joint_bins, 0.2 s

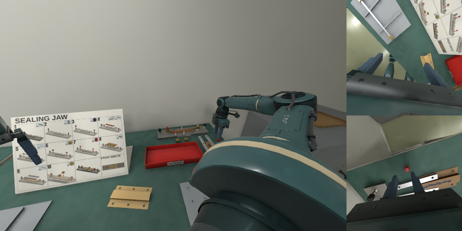R joints 54 105 -76 74 105 -73 102, 236 -701 881, -1 0 -100, -72 69 1, 34. L joints 112 17 -92 80 -70 98 -116, 479 43 1088, 0 0 -100, 0 -100 0, 110. Torso joints 360. Base. Head -51 28. Camera 86 -71 1316, 55 -69 -47, -78 -63 0

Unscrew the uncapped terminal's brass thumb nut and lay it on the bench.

130 109 159 109 110 99 147 78 128 128 128 128 128 128 128 255 128 128 128 128 128 128
